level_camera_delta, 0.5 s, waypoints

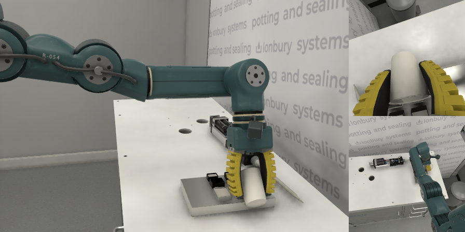R 161 353 520, 5 93 -35, -99 0 -16, 44. Base. Camera 405, 0 34 94, 100 -1 0

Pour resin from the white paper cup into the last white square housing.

R536497507495500499497 B500500500
